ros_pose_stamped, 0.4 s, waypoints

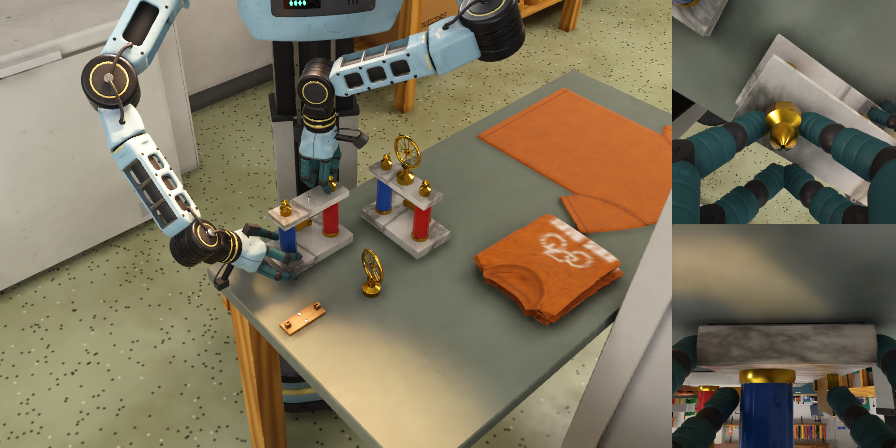R 351 -125 31, -41 67 -62, -85 -53 0, 91, tips 19 -52 131, 19 55 130, -19 36 132, -19 -37 132. L 287 -32 153, 0 0 -100, 91 -41 0, 15, tips 18 15 130, 19 -16 131, -19 -5 130, -19 5 130. Base. Camera 1320 -154 985, -73 11 -67, 15 99 0
right_pose: {position: {x: 0.3510, y: -0.1251, z: 0.0308}, orientation: {x: -0.785, y: 0.438, z: 0.382, w: 0.214}}
right_gripper: {position: 0.0909}
right_thumb: {thumb_x: 0.0189, thumb_y: -0.0518, thumb_z: 0.1305}
right_index: {index_x: 0.0186, index_y: 0.0554, index_z: 0.1302}
right_middle: {middle_x: -0.0186, middle_y: 0.0357, middle_z: 0.1323}
right_ring: {ring_x: -0.0186, ring_y: -0.0374, ring_z: 0.1317}
left_pose: {position: {x: 0.2872, y: -0.0324, z: 0.1531}, orientation: {x: -0.839, y: -0.544, z: -0.001, w: 0.001}}
left_gripper: {position: 0.0145}
left_thumb: {thumb_x: 0.0183, thumb_y: 0.0148, thumb_z: 0.1303}
left_index: {index_x: 0.0186, index_y: -0.0159, index_z: 0.1306}
left_middle: {middle_x: -0.0186, middle_y: -0.0047, middle_z: 0.1302}
left_ring: {ring_x: -0.0186, ring_y: 0.0051, ring_z: 0.1301}
base: {forward: 0.0000, left: 0.0000, turn_left: 0.000}

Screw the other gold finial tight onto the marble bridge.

right_pose: {position: {x: 0.3508, y: -0.1250, z: 0.0309}, orientation: {x: -0.785, y: 0.438, z: 0.382, w: 0.213}}
right_gripper: {position: 0.0763}
right_thumb: {thumb_x: 0.0189, thumb_y: -0.0463, thumb_z: 0.1315}
right_index: {index_x: 0.0186, index_y: 0.0430, index_z: 0.1323}
right_middle: {middle_x: -0.0186, middle_y: 0.0445, middle_z: 0.1321}
right_ring: {ring_x: -0.0186, ring_y: -0.0440, ring_z: 0.1318}
left_pose: {position: {x: 0.2813, y: -0.0283, z: 0.1537}, orientation: {x: -0.926, y: -0.378, z: 0.000, w: 0.002}}
left_gripper: {position: 0.0000}
left_thumb: {thumb_x: 0.0182, thumb_y: -0.0076, thumb_z: 0.1195}
left_index: {index_x: 0.0186, index_y: 0.0168, index_z: 0.1118}
left_middle: {middle_x: -0.0186, middle_y: 0.0255, middle_z: 0.1085}
left_ring: {ring_x: -0.0186, ring_y: -0.0249, ring_z: 0.1088}
base: {forward: -0.0002, left: 0.0000, turn_left: 0.000}
